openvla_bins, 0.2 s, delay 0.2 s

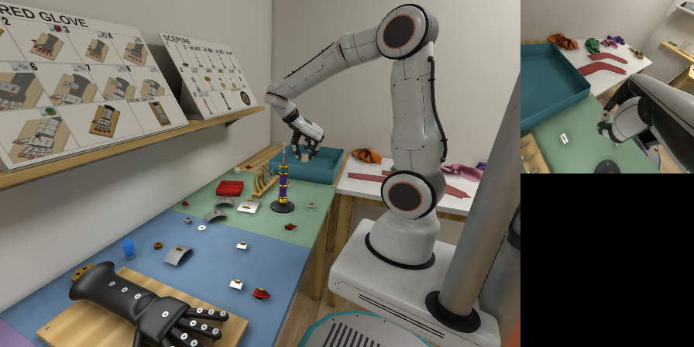R 188 -75 1030, -1 81 59, 100 -2 5, 13, tips 21 42 176, 22 90 178, 9 64 89, -14 61 80, -31 59 72. Base. Camera 1281, 0 -93 -37

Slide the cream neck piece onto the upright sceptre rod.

110 108 103 128 128 128 0 128 128 128 128 128 128 128 128 128 128 128 128 128 128 128 128 128 128
